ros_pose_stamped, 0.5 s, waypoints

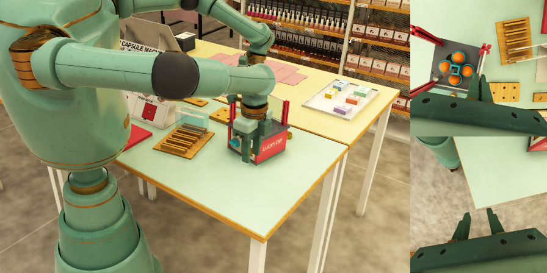R 507 -131 223, 0 0 -100, 61 80 0, 37. L 509 280 197, -19 -18 -97, -68 73 0, 3. Base. Camera 437 -1048 831, -5 85 -52, 100 5 0
right_pose: {position: {x: 0.5069, y: -0.1307, z: 0.2226}, orientation: {x: 0.319, y: 0.948, z: -0.001, w: 0.001}}
right_gripper: {position: 0.0366}
left_pose: {position: {x: 0.5087, y: 0.2804, z: 0.1967}, orientation: {x: 0.364, y: -0.922, z: 0.049, w: 0.122}}
left_gripper: {position: 0.0033}
base: {forward: 0.0000, left: 0.0000, turn_left: 0.000}

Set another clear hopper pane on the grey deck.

right_pose: {position: {x: 0.5071, y: -0.1303, z: 0.2225}, orientation: {x: 0.319, y: 0.948, z: -0.001, w: 0.001}}
left_pose: {position: {x: 0.5084, y: 0.2805, z: 0.1949}, orientation: {x: 0.364, y: -0.922, z: 0.049, w: 0.122}}
left_gripper: {position: 0.0243}
base: {forward: -0.0001, left: 0.0001, turn_left: -0.001}
